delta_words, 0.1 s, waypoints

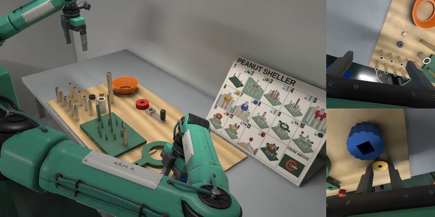R 13 699 646, -38 90 -21, 48 0 -88, 31. L -370 485 1255, 0 100 0, 75 0 -66, 110. Camera 723, 1 54 84, 100 -1 0

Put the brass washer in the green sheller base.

R left 10 up 70 away 10 tipaway 0 close 3 L left 1 tipaway 0
